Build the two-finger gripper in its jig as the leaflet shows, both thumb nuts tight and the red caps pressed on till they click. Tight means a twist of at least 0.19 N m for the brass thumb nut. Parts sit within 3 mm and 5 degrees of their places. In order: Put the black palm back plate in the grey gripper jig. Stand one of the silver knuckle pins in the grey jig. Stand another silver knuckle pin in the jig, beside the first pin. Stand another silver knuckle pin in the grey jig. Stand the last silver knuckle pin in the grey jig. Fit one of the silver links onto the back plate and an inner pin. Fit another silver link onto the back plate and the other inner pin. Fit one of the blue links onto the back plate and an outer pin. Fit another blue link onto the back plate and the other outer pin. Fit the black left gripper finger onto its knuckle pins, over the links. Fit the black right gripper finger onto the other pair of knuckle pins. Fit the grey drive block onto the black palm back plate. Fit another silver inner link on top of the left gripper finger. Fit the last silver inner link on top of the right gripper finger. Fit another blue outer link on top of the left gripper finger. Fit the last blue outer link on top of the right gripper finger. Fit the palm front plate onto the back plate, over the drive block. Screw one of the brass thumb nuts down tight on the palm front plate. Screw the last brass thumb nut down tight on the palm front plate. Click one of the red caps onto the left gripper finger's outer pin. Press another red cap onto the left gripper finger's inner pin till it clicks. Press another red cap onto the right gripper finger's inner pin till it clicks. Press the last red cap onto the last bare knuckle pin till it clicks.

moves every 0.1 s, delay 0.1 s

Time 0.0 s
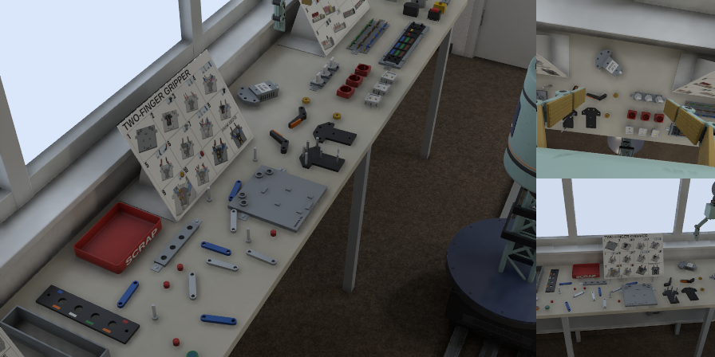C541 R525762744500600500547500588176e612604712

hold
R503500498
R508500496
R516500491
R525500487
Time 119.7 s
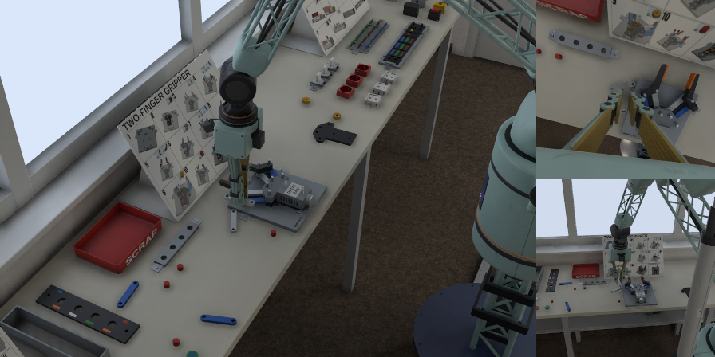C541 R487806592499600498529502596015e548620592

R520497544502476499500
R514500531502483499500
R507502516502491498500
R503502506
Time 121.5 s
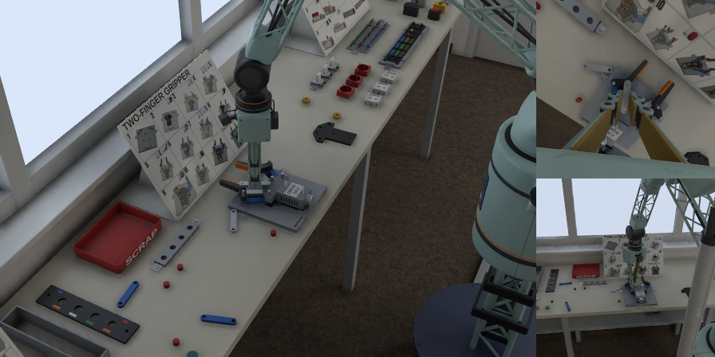C541 R495810610500600500497500600015e548620605

R500502500
hold
hold
hold
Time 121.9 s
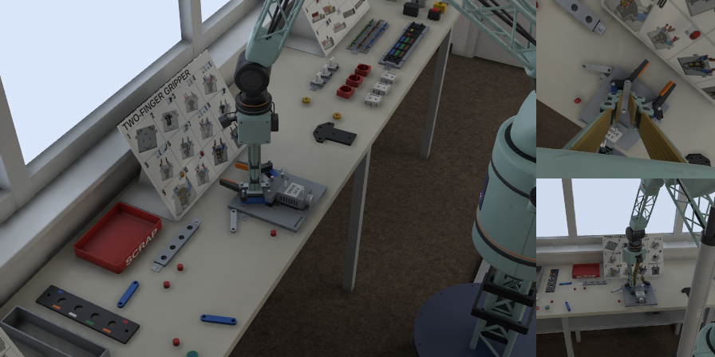C541 R495811610500600500497500600015e548621605

R500500500500500500510
R500500500500500500505
hold
hold
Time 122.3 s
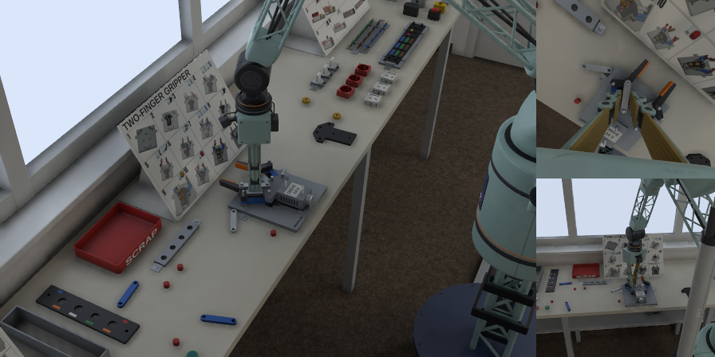C541 R495811610500600500497500600021e548621605

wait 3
R500496500
R500491500
R500486500
R500486500500501500500
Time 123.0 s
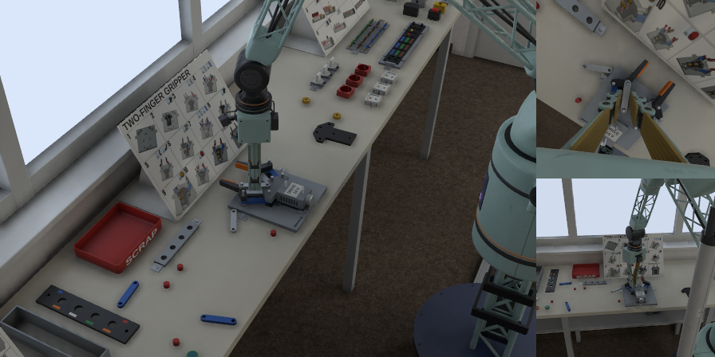C541 R495810610500600500497500600020e548620605

R499491498500503500500
R498496495500507500514
R495500490500515500500
R493500486500523500500
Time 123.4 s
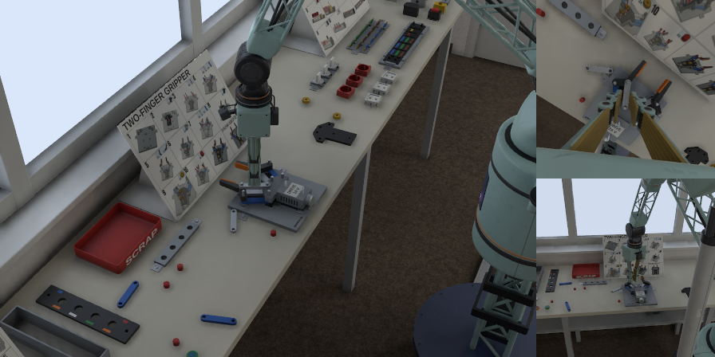C541 R495806609500600500502500600020e551617605

R491500481500531500500
R490500479500535500500
R489500477500537500500
R488501476500538500500
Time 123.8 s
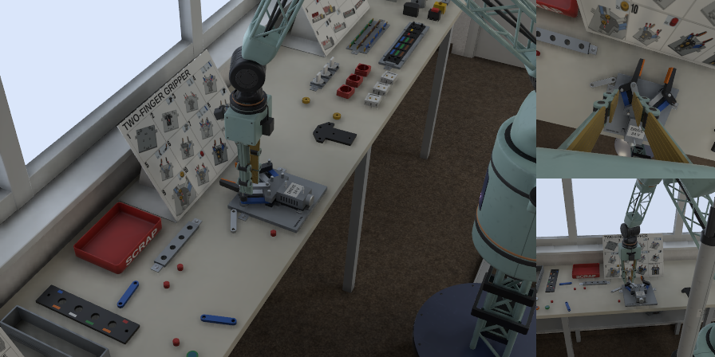C541 R491806602500600500542500591034e550618599

R488500476500538500500
R489500477499538500500
R489501478499537501500
R489504478499536501500
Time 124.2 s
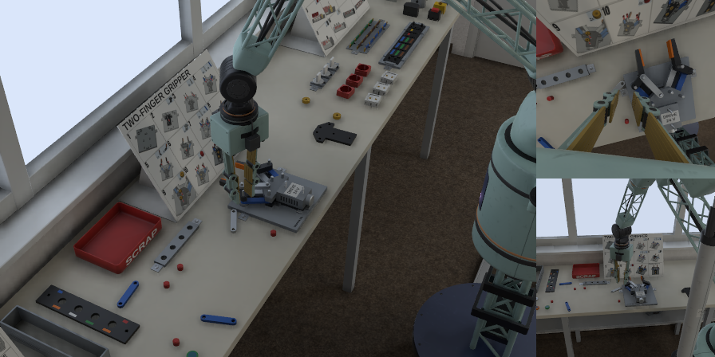C541 R486806592501600501583499556034e548621593

R491513479499532501500
R492521483499527500500
R495523488500519500500
R497517493500511501500
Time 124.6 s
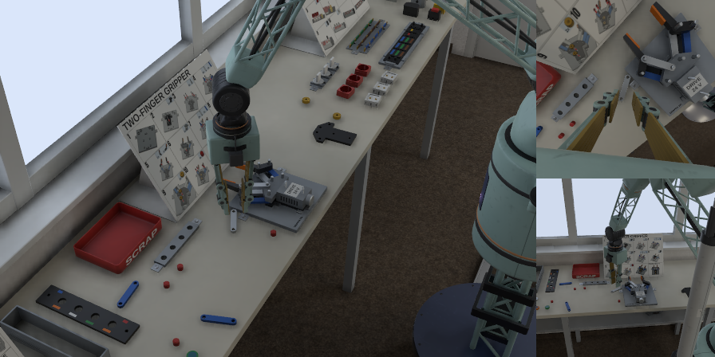C541 R482811584501600500599499512034e544626587

R499509497499505501500
R499503499
hold
R500500500500500501500
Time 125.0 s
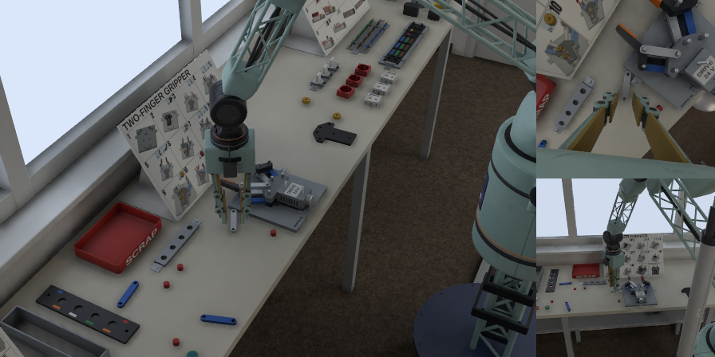C541 R481815582501600500600499501034e541629586

hold
hold
hold
R500503500
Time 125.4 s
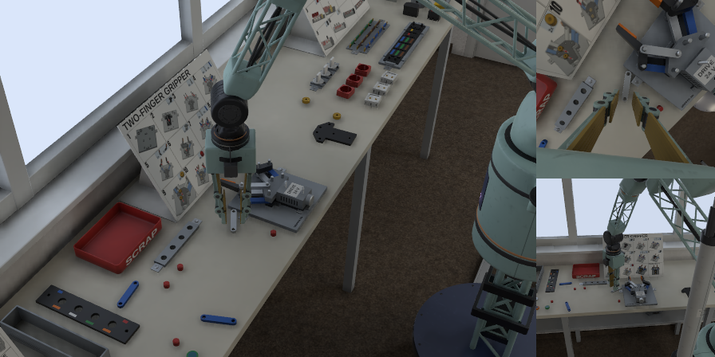C541 R481815582500600500600500501034e541629586

R499507501
R499514501
R499517501
R500515500
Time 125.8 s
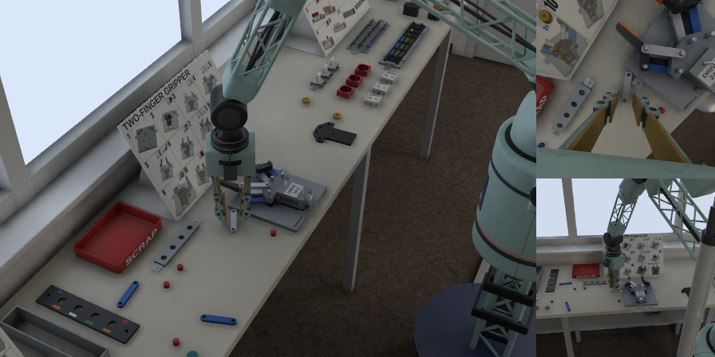C541 R481819582500600500600500501034e540631586

R500509500
hold
hold
hold
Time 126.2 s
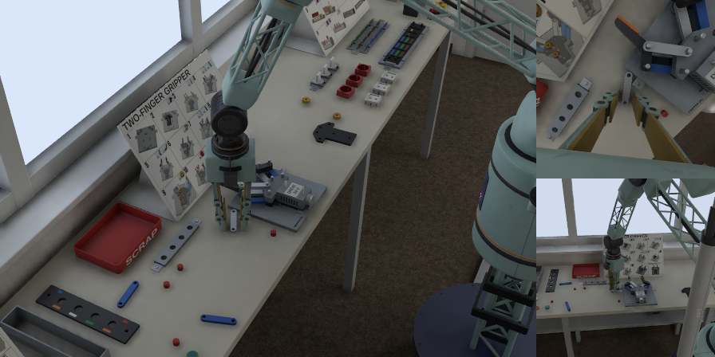C541 R481822582500600500600500501034e538634586

R500500500500500500466
hold
hold
hold
hold
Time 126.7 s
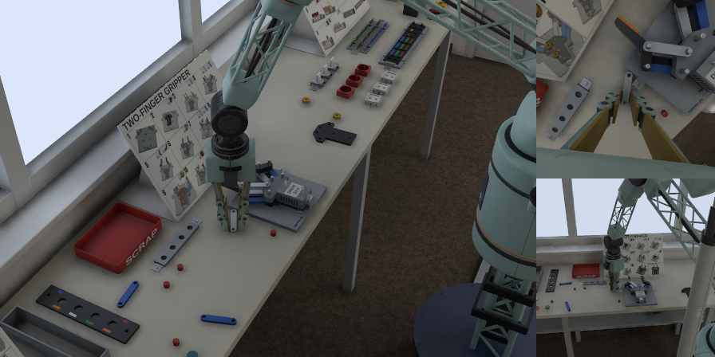C541 R481822582500600500600500501017e538634586

hold
hold
hold
R500495500
R500487500
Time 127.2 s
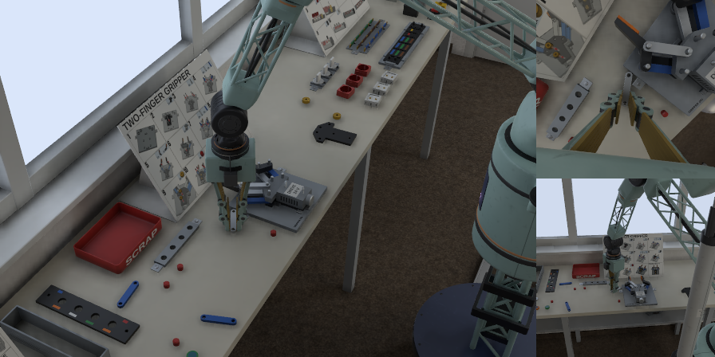C541 R481822582500600500600500501015e538634586

R500473500
R500463500
R502464503500498499500
R506474509500496499500
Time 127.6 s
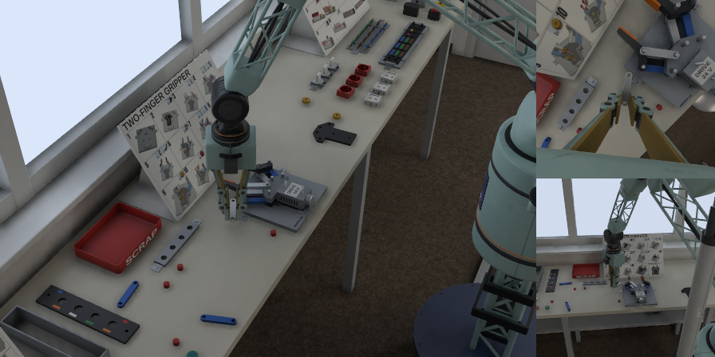C541 R481811582499600500600501502015e543627586

R513487521500491499500
R522494534500486499500
R530499548500481499500
R535499556500478499500
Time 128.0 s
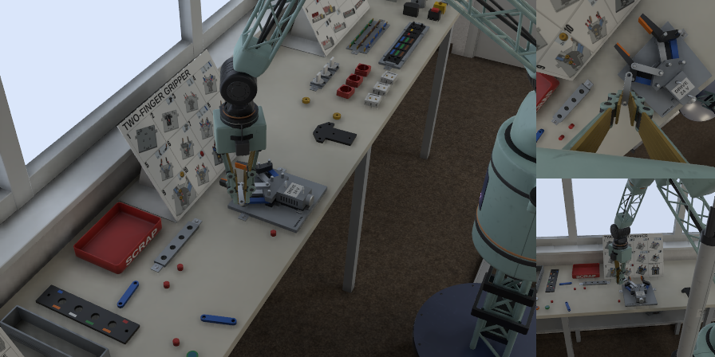C541 R488805592499600500599501517015e548620591

R535499557500477499500
R532499551501479499500
R524499538502484499500
R516500525502490499500
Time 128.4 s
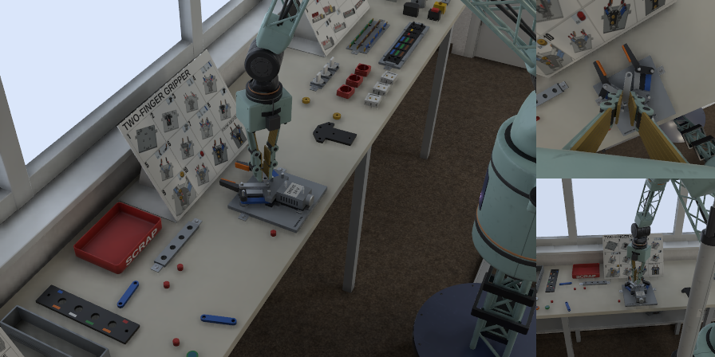C541 R502805614499600498588502547015e553615608

R508500512502495498500
R503500504
R500500500
hold
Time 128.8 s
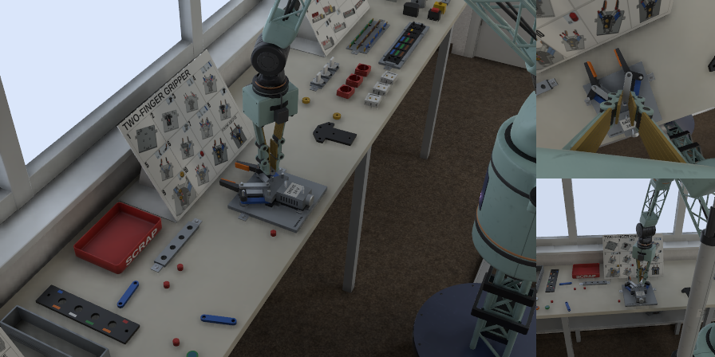C541 R505805619500600499585500552015e555614612

hold
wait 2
R500502500
R500504500
R499506499
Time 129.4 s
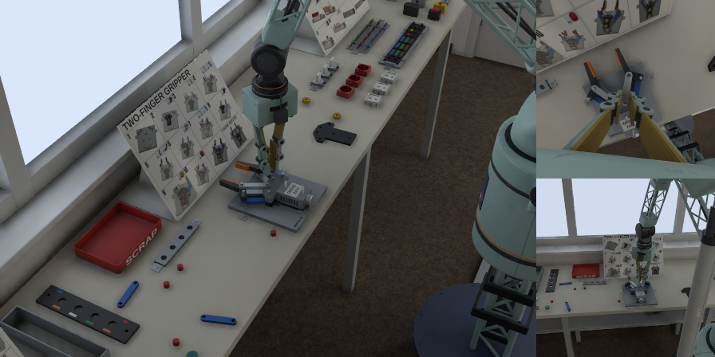C541 R505805619500600500585500552015e555614612

R500506499
R500507500
R500508500
R500509500
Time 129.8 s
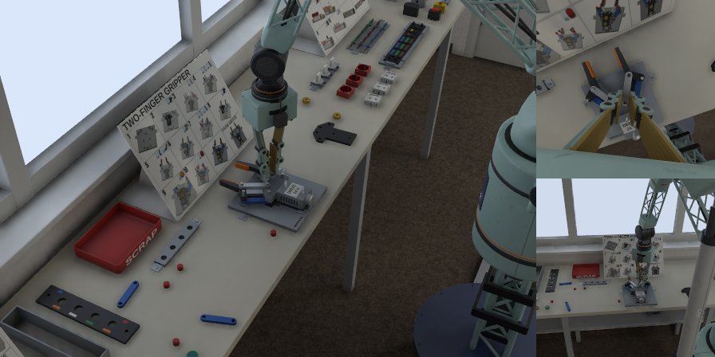C541 R505808619500600500585500552015e553616612

R500510500
R500507500
hold
hold
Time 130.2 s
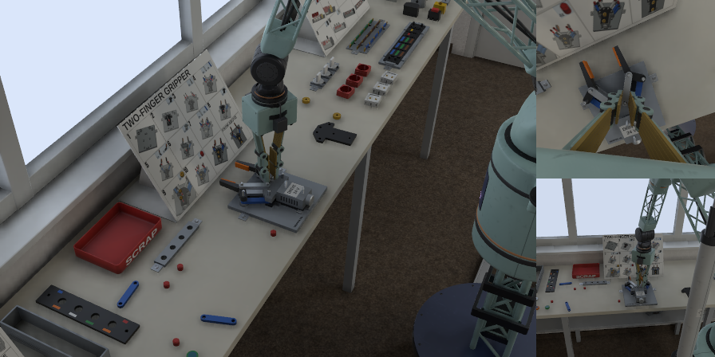C541 R505811619500600500585500552015e551618612

hold
hold
R500501500500500500510
R500500500500500500506
hold
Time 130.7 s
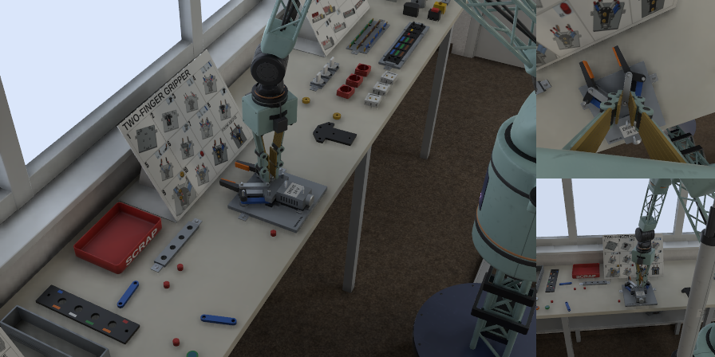C541 R505811619500600500585500552015e551618612

R500500500
hold
hold
hold
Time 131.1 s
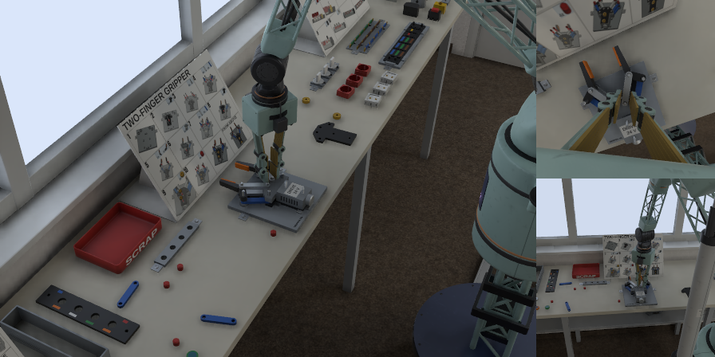C541 R505811619500600500585500552021e551618612

hold
R500499500
R500495500
R500489500
R500483499
R499480496500499500500
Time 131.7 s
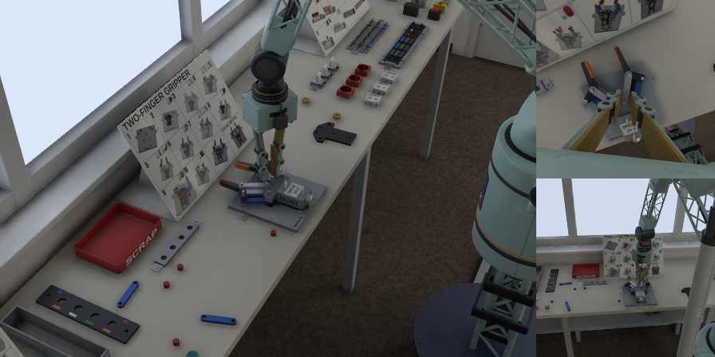C541 R505809619500600500585500552021e552617612

R496487487500497500500
R494496475500494500513
R489503460500491499500
R487504447500489500500
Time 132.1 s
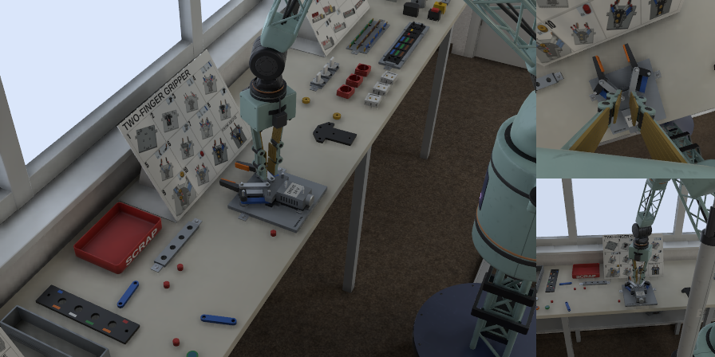C541 R503804612500600500582500557023e555613608

R484505438500487500500
R484506434500486500500
R483505433499485500500
R483506433498485500500
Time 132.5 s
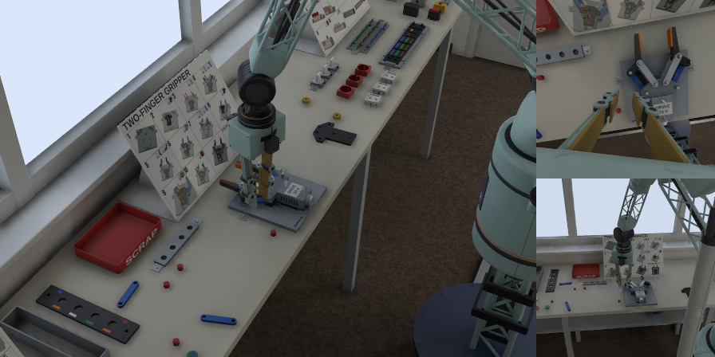C541 R496806587501600501570498571034e551617591

R484505433498485501500
R483506433498486501500
R483505433498486501500
R483505433498486501500
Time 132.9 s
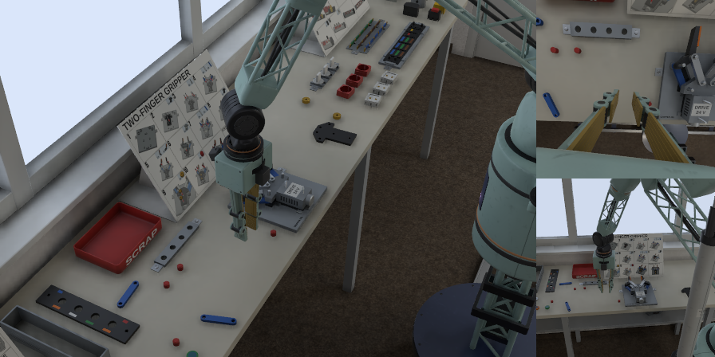C541 R489808559501600502554498584034e548622572

R484506433498486501500
R483505433498485501500
R483506434498485501500
R483506435498486501500
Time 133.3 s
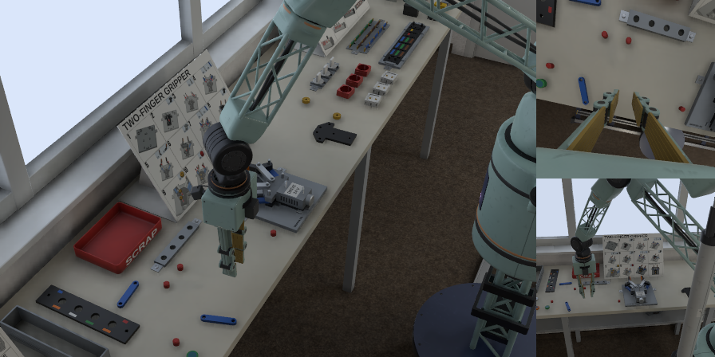C541 R482810532501600502535498594034e547629554

R486507441498488501500
R487509450498490501500
R491510466497493501500
R494509479497495501500
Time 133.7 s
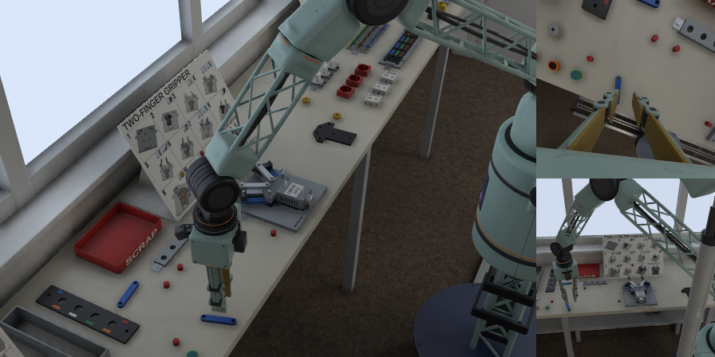C541 R476813509501600502519498598034e546638540

R497506491
hold
hold
hold
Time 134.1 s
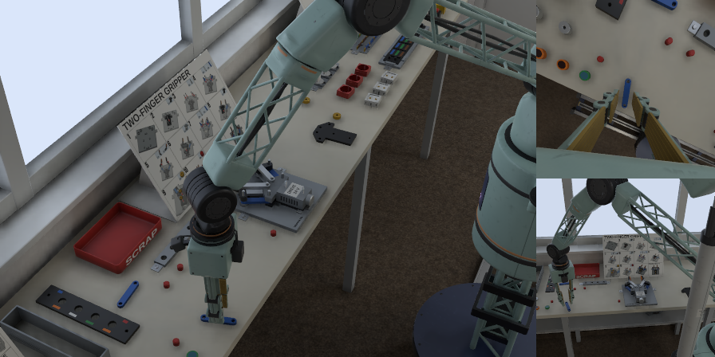C541 R475815506500600500516500599034e545642537

hold
hold
hold
R499503500
R499507501
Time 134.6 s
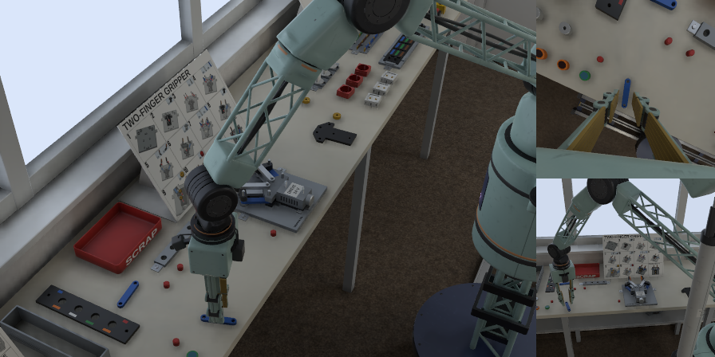C541 R475815506500600500516500599034e545641537

R500513501
R500516500
R500515500
R500510500
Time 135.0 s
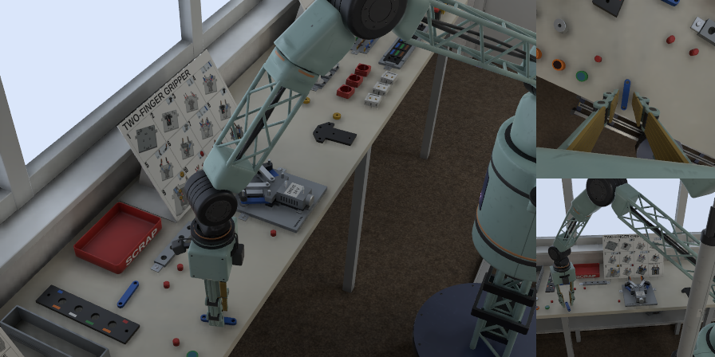C541 R475820506500600500516500599034e544644537

hold
hold
R500500500500500500466
hold
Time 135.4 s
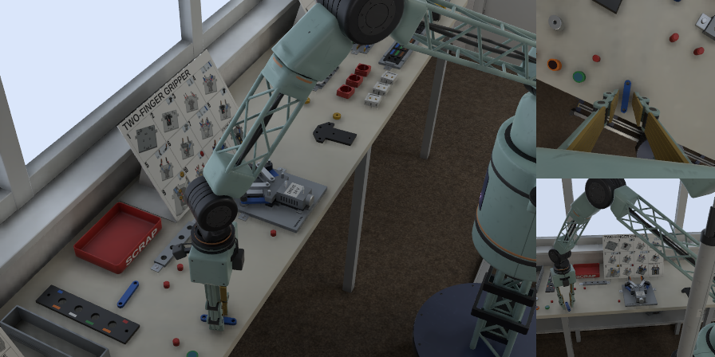C541 R475822506500600500516500599034e543646536

hold
hold
hold
hold
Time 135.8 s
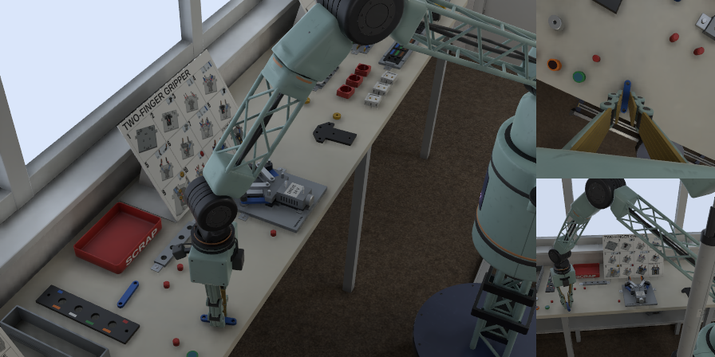C541 R475822506500600500516500599015e543646536

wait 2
R500494500
R501488501
R501478503
R502474508
